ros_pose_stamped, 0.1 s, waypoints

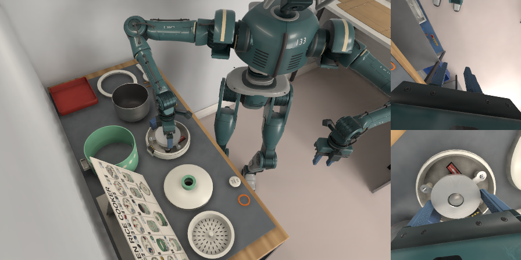R 293 -399 63, 0 0 -100, 96 29 0, 110. L 416 202 143, 0 0 -100, 0 100 0, 40. Base. Camera 1009 -274 1046, -61 -1 -79, -7 100 5
right_pose: {position: {x: 0.2927, y: -0.3986, z: 0.0629}, orientation: {x: 0.597, y: 0.802, z: -0.001, w: 0.001}}
right_gripper: {position: 0.1100}
left_pose: {position: {x: 0.4157, y: 0.2023, z: 0.1426}, orientation: {x: -0.001, y: 1.000, z: 0.000, w: 0.001}}
left_gripper: {position: 0.0404}
base: {forward: 0.0000, left: 0.0000, turn_left: 0.000}

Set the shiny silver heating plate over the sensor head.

right_pose: {position: {x: 0.2931, y: -0.4004, z: 0.0628}, orientation: {x: 0.597, y: 0.802, z: -0.002, w: 0.001}}
left_pose: {position: {x: 0.4155, y: 0.2018, z: 0.1424}, orientation: {x: -0.001, y: 1.000, z: 0.001, w: 0.008}}
base: {forward: -0.0003, left: -0.0003, turn_left: 0.000}
